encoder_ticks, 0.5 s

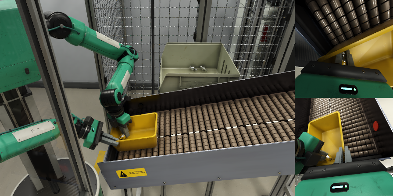R joints 66 1 -113 98 -2 -51 -83, 463 245 914, 53 67 -52, 72 -68 -14, 7. L joints 6 56 -38 125 -147 89 147, 400 337 858, 16 15 -97, 98 12 18, 11. Torso joints 755. Camera 1041 -60 1568, -63 53 -56, 65 76 -2
2796,2058,766,3161,2026,1466,1104,7,2122,2686,1614,3474,372,3064,3726,11,755

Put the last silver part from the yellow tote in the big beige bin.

2797,2058,766,3164,2026,1465,1103,0,2128,2693,1624,3501,386,3089,3733,0,755
